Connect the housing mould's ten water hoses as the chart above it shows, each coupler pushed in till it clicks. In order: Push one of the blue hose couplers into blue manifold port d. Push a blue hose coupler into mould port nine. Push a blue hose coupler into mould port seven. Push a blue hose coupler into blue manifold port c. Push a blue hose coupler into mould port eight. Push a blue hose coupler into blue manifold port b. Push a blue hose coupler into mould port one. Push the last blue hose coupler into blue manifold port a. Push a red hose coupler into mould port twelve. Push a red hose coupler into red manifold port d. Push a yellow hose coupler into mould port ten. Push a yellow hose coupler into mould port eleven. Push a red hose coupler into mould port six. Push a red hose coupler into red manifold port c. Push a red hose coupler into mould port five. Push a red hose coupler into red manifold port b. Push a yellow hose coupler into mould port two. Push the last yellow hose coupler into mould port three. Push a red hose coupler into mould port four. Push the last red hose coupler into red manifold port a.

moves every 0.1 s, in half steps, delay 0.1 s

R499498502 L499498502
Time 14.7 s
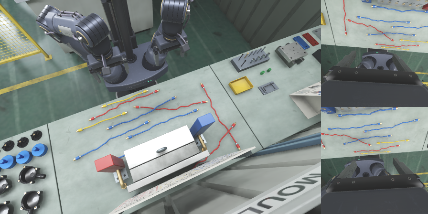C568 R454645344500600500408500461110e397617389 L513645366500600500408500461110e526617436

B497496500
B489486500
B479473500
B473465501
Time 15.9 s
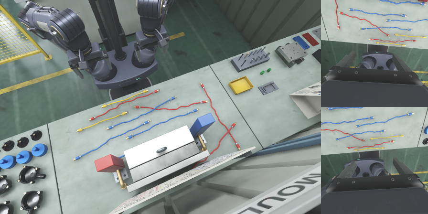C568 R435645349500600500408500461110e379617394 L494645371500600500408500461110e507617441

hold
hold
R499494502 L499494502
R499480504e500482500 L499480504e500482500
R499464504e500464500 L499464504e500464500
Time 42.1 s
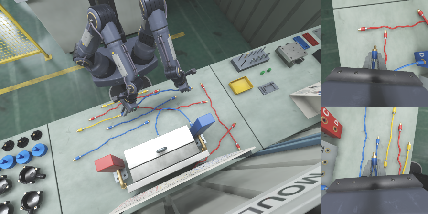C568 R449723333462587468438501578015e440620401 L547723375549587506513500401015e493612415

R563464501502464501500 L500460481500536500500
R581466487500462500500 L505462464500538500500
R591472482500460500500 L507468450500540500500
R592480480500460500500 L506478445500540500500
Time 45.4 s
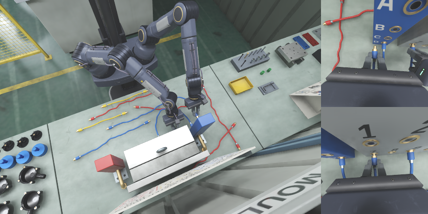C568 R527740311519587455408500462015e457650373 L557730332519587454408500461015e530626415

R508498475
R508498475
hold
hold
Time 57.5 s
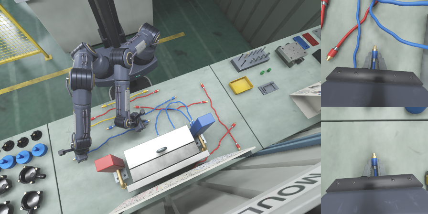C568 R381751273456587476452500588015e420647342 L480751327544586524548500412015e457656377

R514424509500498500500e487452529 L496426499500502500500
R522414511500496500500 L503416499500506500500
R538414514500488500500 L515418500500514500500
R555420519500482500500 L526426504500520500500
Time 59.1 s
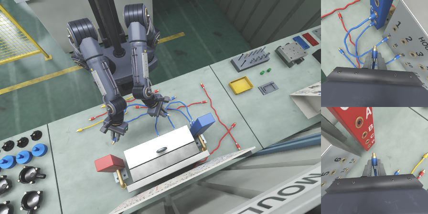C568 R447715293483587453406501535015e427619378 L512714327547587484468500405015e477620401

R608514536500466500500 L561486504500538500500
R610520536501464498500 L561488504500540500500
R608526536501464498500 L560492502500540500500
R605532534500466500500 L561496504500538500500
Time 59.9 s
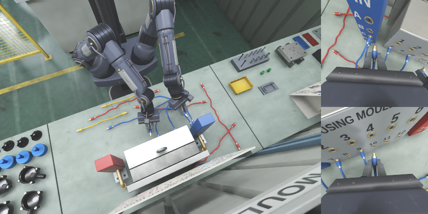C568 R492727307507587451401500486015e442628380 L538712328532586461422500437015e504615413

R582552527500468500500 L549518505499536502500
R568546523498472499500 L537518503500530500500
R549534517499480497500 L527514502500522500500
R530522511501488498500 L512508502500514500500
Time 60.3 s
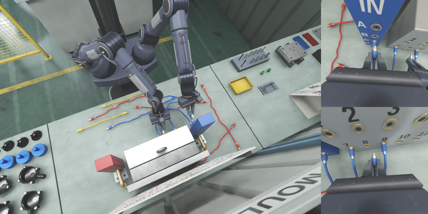C568 R508738312518586453406500465015e450636377 L547716329521587455410500457015e518619417

R511508505 L504504501
R501502503500498500500
hold
hold
hold
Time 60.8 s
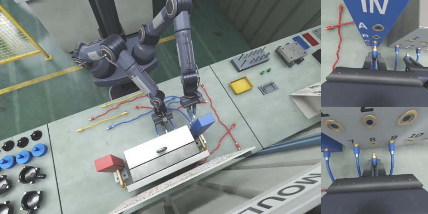C568 R511740313520586454408500461015e452639376 L549717329519587454408500461015e522620417

L497498503500502500500
R496498501
R494498500
hold
hold
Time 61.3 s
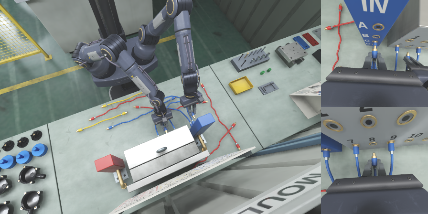C568 R511740313520586454408500461015e451639376 L549717329519587454408500462015e522620418

hold
R502498492 L501498490
R508498481 L504498480
R511500472 L509498471
R512500468 L510498468
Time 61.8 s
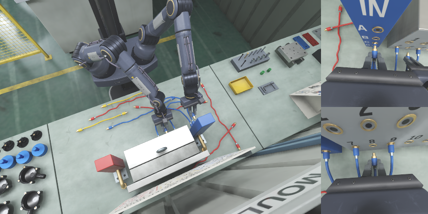C568 R511740311520587454408500461015e451640375 L550717327519587454408500462015e522621416

R509498469 L509496469
R510496476 L507498477
R506498479 L506496479
R508498475 L510496476
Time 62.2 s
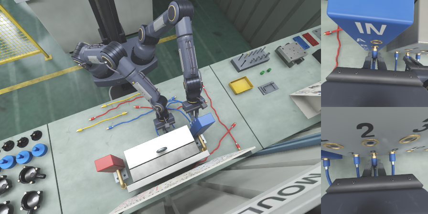C568 R514740305519587454408500461015e452643370 L552717321519587455408500462015e524624412

R508498475 L510496474
R510498474 L510498474
L507498479
hold
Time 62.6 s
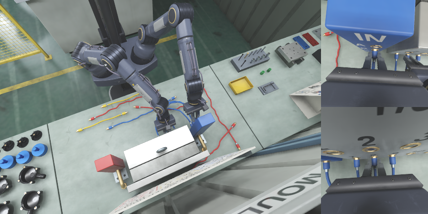C568 R515740304519587455408500461015e452646368 L552717320518588456408500462015e525626410

hold
hold
R504498489 L504496487
R500498494 L500496492
R498498499 L498496499
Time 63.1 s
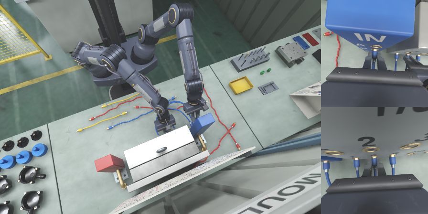C568 R515740304519587455408500461015e452646368 L552717320518588456408500461015e525626410

R496498505 L497496503
R496498505 L494496505
R494498505
hold
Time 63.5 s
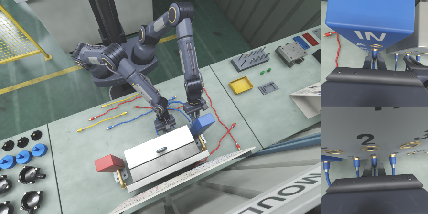C568 R515740304520587454408501461015e452644370 L552717320519587455408500462015e524625411

hold
R496498505499500502511 L495496503498500499511
hold
L496496505500500500500
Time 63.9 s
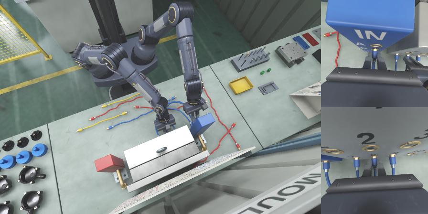C568 R515740304520586454408500461015e452644370 L552717320519587454408500461015e524624411

hold
hold
hold
R497494503 L497494501
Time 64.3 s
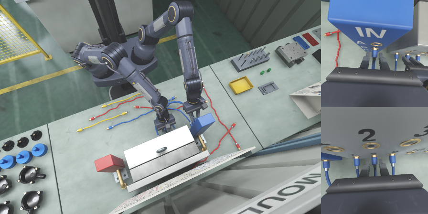C568 R514740304519586454408500461026e452644370 L552717320519587454408500461026e524624412

R494488506 L494488505
R486478510501504498500 L490478512500496500500
R477472512501508498500e485476508 L488472519500492500500
R462466513500514500500e483468516 L482466526501484498500
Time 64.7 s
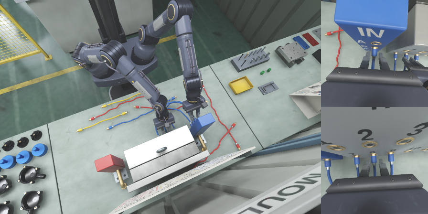C568 R513737306519587454407500463026e451642371 L551714322520587454409500460026e523623413

R447466515500520500500 L474464530501476498500
R436468512500528500500 L469466532500470500500
R426472509500532500500 L468474536500464500500
R420478507500534500500 L466480536500462500500
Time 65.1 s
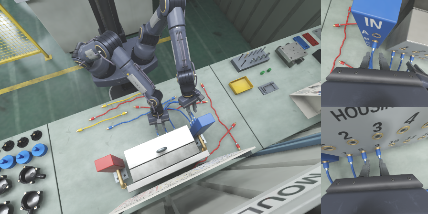C568 R502731308511586451402501478026e447634377 L546708328528587459417500444026e515617417

R420482509500534500500 L464484537500462500500e456482507
R420484509499534502500 L464488537500462500500e460486507
R420486509499536502500 L461492538501460498500e458488502
R422492509500536500500 L460498536501460498500
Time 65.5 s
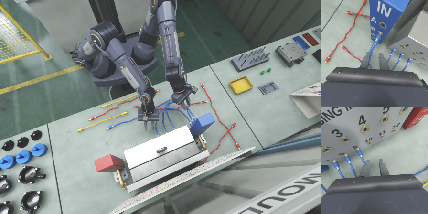C568 R485727310499586450400500503026e444628383 L539705336538587468436500423026e505613420

R424494510500534500500 L460504536500462500500
R423496512500534500500 L460508536500462500500
R423498512500534500500 L460514536500460500500
R424502510500534500500 L461518532500460500500
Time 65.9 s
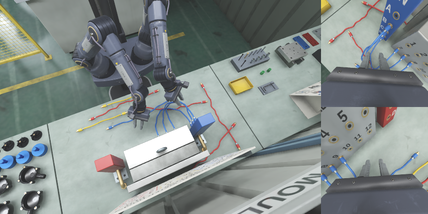C568 R470726311487586451404501528026e443625388 L531706343546586480460500408026e496611419

R424506510501534503500 L461524532500460500500
R427510513501536503500 L461528532502462501500
R429514514500536500500 L461532532502462501500
R431516514500534500500 L463532526500462500500
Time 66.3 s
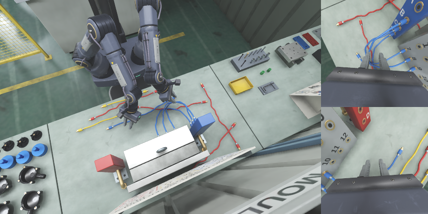C568 R454728314474587457414500551026e442624389 L523712349550587494487500401026e488612415

R431518512500534500500 L463536524500462500500
R433522513500534500500 L466538523500462500500
R435526513500534500500 L468540523500462500500
R437528514500534500500 L468542522500460500500
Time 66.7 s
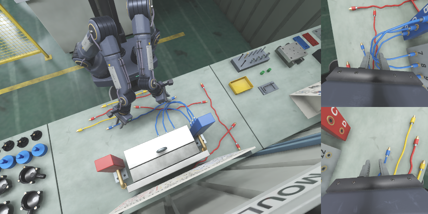C568 R440733316465587464429500570026e443625388 L516719354550586508515500401026e481616408

R439532515500534500500 L469542520500462500500
R446532513500532500500 L469542518500464500500
R452528512499528502500 L474538517500468500500
R464524510499522502500 L479530512499476502500e501520475
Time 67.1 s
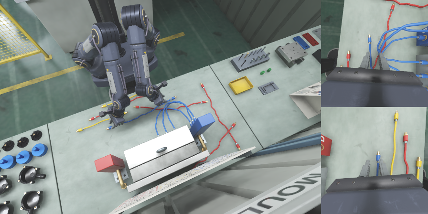C568 R428739318458587474448500585026e445628384 L509729358546586521541500409026e475621401

R477516507500514500500 L487518507499484502500e509512484
R488508505500508500500 L494510505500490500500e505508489
R494502505500504500500
hold
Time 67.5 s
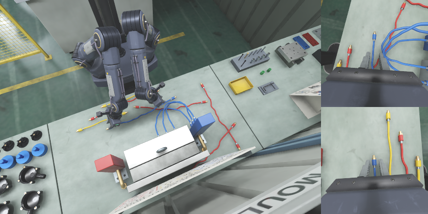C568 R424743319455586478456500590026e447631382 L507732359543586526551500414026e474624397

L499498502
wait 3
R502498501
hold
hold
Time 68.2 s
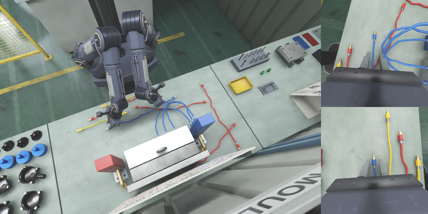C568 R424743319455587478457500590026e447631382 L507732359543586526551500414026e474624397

R499500502
hold
R499502502
R500512500e500506485
R502526501500502500500e501514475
R501538498
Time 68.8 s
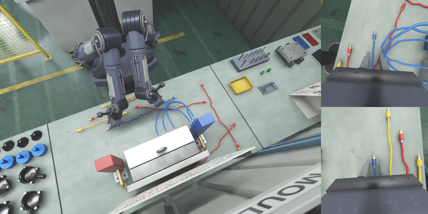C568 R424745319455586478457500590026e447632381 L507732359543586526551500414026e474624397

R503542499500502500500
R500534500
R499524502
R499510502
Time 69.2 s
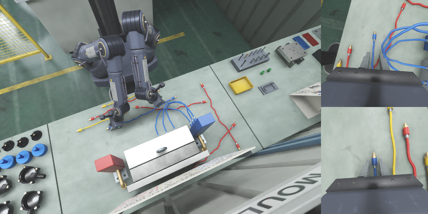C568 R424752319454586479458500591026e450637376 L507732359543586526551500414026e474624397

hold
hold
R499500502501500498474
hold
hold
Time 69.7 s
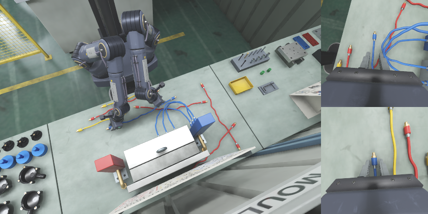C568 R424753319455587479458500591026e450638376 L507732359543586526551500414026e474624397

hold
hold
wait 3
R497494501
R496488501 L497500501
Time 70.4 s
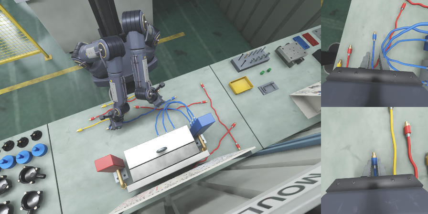C568 R425753319455587479458500591015e450638376 L507732359543586526551500414026e474624397

R483480493499500502500 L488502498
R469478486 L479504494
R447482475499500502500 L466510487
R429486466497500503500 L455514482
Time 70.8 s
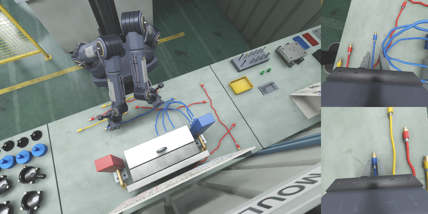C568 R421750317454586479458500591015e448636375 L505733358543586526551500414026e473625396

R418492460 L446516479
R412496458499500504500 L442516478
R407498455499500504500 L440518477
R407498455497500503500 L440518477
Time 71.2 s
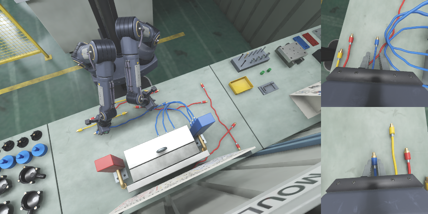C568 R405749309453585478458500591015e442635367 L495736353544586526551500414026e467629393

R409498455497500503500 L442518478
R409498455497500503500 L442518478
R418498460497500503500 L448516480
R432498469 L457514485
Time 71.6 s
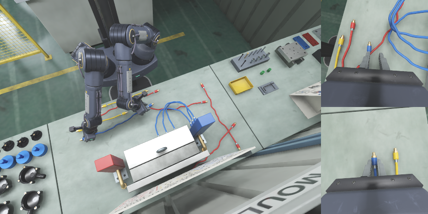C568 R386749299451584477458500591015e433637357 L482740348544586526551500414026e461635389

R451498476499500504500 L468510490
R471498487 L483506495
R487496494 L492502498
R496496501
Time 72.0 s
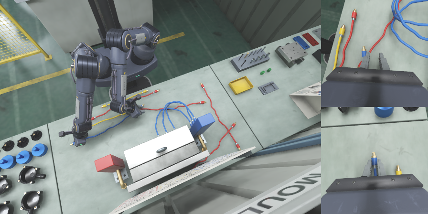C568 R375749294449583477458500591015e427639351 L475743345544586526551500414026e457639388

hold
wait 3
L503498503
R503498503
hold
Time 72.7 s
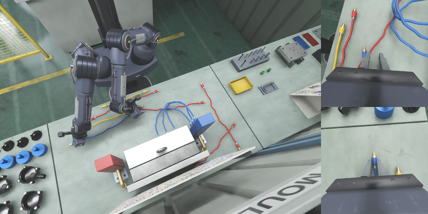C568 R374749293449583477458500591015e427639351 L475743345543586526551500414026e457639388

R501498503
hold
hold
L499500504
Re490496497 L491502514499494502500
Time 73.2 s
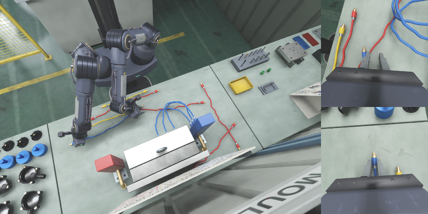C568 R374749293449583477458500591015e427639351 L475743345543586526551500414026e457639388

L482508526499488502500
L474514536498482499500
L471518541498480499500
L477514533500486500500
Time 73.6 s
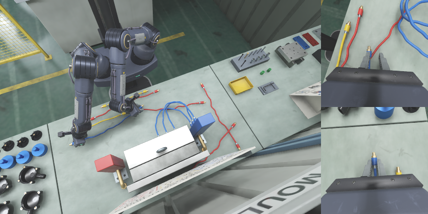C568 R374749293449583477458500591015e426639351 L472745350541587528557500418026e456639389

L485512522
L489506515
L489502515
L491502516
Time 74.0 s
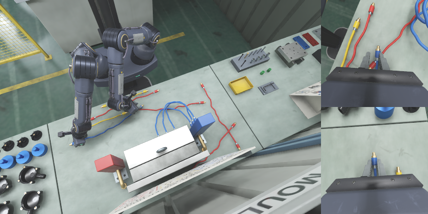C568 R374749293449583477458500591015e426639351 L468747354539586531562500422026e453639389

L491508514
L495512509
L498514506
L499512502
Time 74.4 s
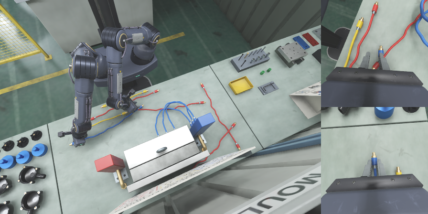C568 R374749293449583477458500591015e426639351 L466749357540586531562500422026e452639390

hold
L501506503499500502474
hold
hold
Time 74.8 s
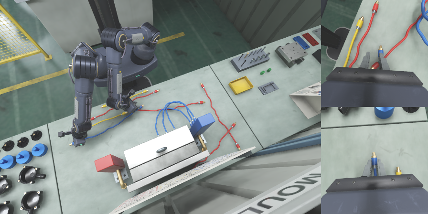C568 R374749293449583477458500591015e426639351 L466749357540586531562499422026e451640390

hold
hold
hold
hold
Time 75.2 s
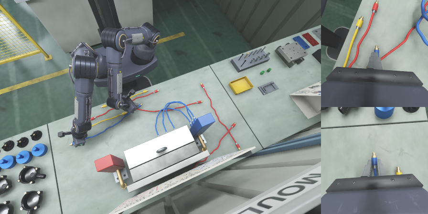C568 R374749293449583477458500591015e426639351 L466749357540587531562499422000e451640390

hold
L499506504501500503526
hold
hold
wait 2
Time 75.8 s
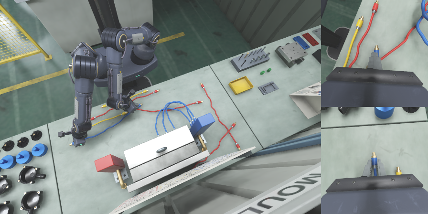C568 R374749293449583477458500591015e426639351 L466749357539587531562500422000e452640390

hold
hold
hold
L503502503
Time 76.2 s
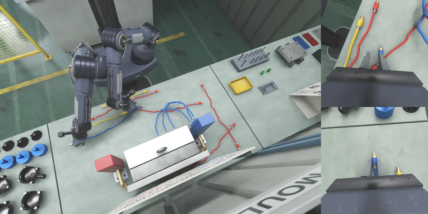C568 R374749293449583477458500591015e426639351 L465750357539587531562500422026e451640390

L503496503
L503486503
L503472503
L501462503e514480510
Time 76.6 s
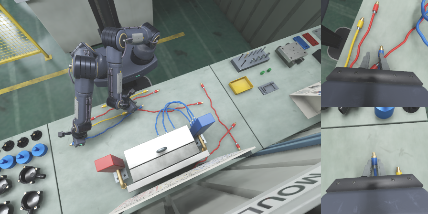C568 R374749293449583477458500591015e426639351 L466748357539587531562500422026e452639390

L501460503e515478511
L501468503
L501476503
L502486501
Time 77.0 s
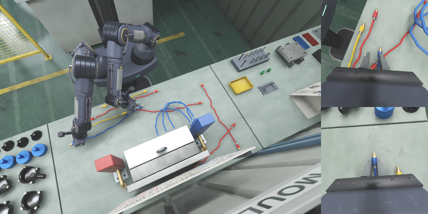C568 R374749293449583477458500591015e426639351 L466741357539587531562500422026e454635393

L502494501
L501498503
hold
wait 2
L505510497500502500500
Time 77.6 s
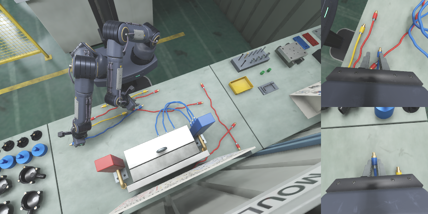C568 R374749293449583477458500591015e426639351 L466739357539587531562500422026e455634394

L511520493500506500500
L514534490500508500500
L512538489498508499500
L507530498
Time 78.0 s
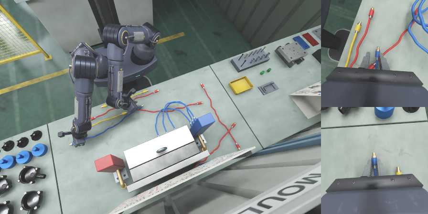C568 R374749293449583477458500591015e426639351 L468745355540587530559500419026e454636391

L500516506
L494506513
L491502514
L493504515
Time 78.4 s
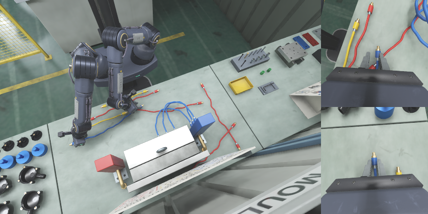C568 R374749293449583477458500591015e426639351 L467748356541587529558500419026e453639390

L494510513
L496512507
L499514504
L501512504502500501474
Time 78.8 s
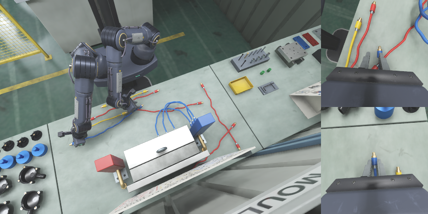C568 R374749293449583477458500591015e426639351 L466749357541587528558499419026e452639391

L501510504
L501510504501500503500
hold
hold
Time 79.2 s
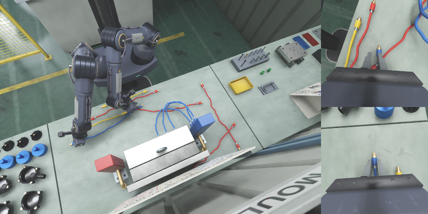C568 R374749293449583477458500591015e426639351 L466750357541587529558499419011e451639390

hold
hold
hold
L502502507
